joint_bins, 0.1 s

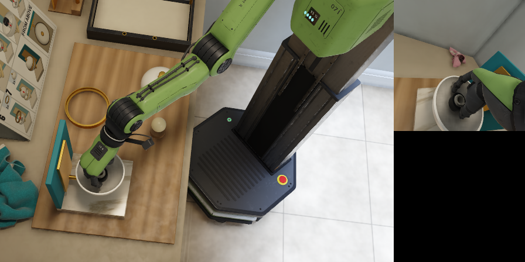R joints 32 -4 63 -59 -6, 663 -109 137, 0 0 -100, 99 11 0, 15, tips -5 25 125, 35 66 125, 6 45 69, -10 42 62. Torso joints 883. Base. Camera 864 253 1357, -37 -23 -90, -76 63 15

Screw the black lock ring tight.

128 128 128 128 128 0 130 131 127 126 125 127 128 128 128 128 128 128 128 128 128 128
